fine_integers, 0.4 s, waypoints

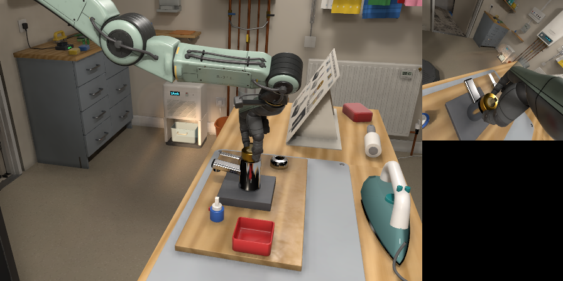R 682 -43 152, 0 0 -100, -20 98 0, 28, tips 19 24 149, 19 87 150, 8 54 76, -13 52 67. Base. Camera 521 -964 607, 6 91 -42, 100 -6 0
68158,-4267,15188,-3108,31240,-57,2755,1947,2383,14895,1948,8695,15026,833,5400,7608,-1343,5204,6702,0,0,0

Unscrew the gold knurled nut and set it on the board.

68132,-4264,15093,-617,31426,-47,2989,2001,2189,14900,1937,8917,15033,836,5328,7580,-1342,5213,6704,10,0,0
